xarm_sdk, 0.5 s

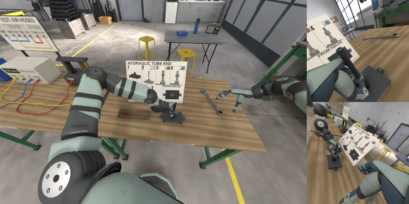R 594 -163 200, -34 24 -91, 57 82 0, 81, tips 13 -10 103, 18 89 104, 3 89 105, -11 90 102. L 525 77 62, 5 -42 -91, -99 -11 0, 14, tips 14 -21 90, 14 -58 92, 6 -36 62, -8 -34 56. Base. Head 25 49. Camera 126 32 613, 59 28 -76, 43 -90 0
right.set_servo_cartesian([593.9, -163.5, 200.3, 179.8, -24.8, 145.4])
right.set_gripper_position(850)
right.move_thumb(12.5, -10.3, 103.3)
right.move_index(17.7, 89.0, 104.3)
right.move_middle(3.3, 89.5, 105.3)
right.move_ring(-10.5, 89.9, 102.2)
left.set_servo_cartesian([525.5, 76.5, 62.4, 179.9, -24.9, -83.4])
left.set_gripper_position(144)
left.move_thumb(13.8, -21.0, 90.2)
left.move_index(14.2, -58.2, 91.5)
left.move_middle(5.6, -36.3, 62.0)
left.move_ring(-8.2, -33.9, 55.5)
base.move(0.0, 0.0, 0.0)
head.move(25.3, 49.2)

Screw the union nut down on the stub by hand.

right.set_servo_cartesian([593.6, -162.9, 200.5, 179.9, -24.8, 145.3])
left.set_servo_cartesian([525.0, 75.2, 59.7, 180.0, -24.9, -110.4])
left.set_gripper_position(0)
left.move_thumb(16.1, -41.9, 80.6)
left.move_index(18.4, -35.3, 79.1)
left.move_middle(5.7, -36.3, 57.0)
left.move_ring(-8.2, -33.9, 51.1)
base.move(0.0, 0.2, 0.0)
